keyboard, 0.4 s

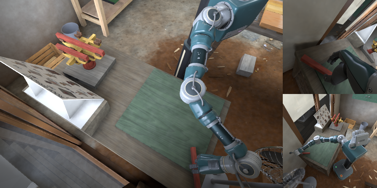R 268 781 21, 0 100 1, -100 0 2, 42, tips 15 19 124, 23 75 125, 7 75 125, -10 40 66, -21 39 59. Base. Camera 1707, 0 88 47, 100 0 0

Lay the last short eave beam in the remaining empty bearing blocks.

> f9 w1
